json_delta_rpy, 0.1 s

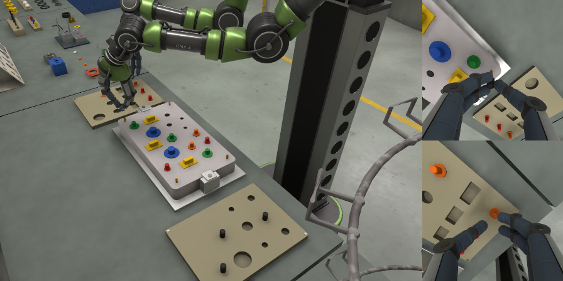R 451 -429 56, 0 0 -100, -70 -72 0, 16, tips 0 -17 145, 12 16 147, -12 16 146. L 592 -185 103, 0 0 -100, 65 -76 0, 2, tips 0 10 145, 12 -8 147, -12 -10 146. Base. Camera 849 680 668, -43 -64 -64, -83 56 0

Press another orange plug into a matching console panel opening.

{"right": {"position": {"x": -0.1, "y": 0.0, "z": -7.5}, "grip": 0.13}, "left": {"position": {"x": 0.1, "y": 0.9, "z": -5.3}, "grip": 0.00}}
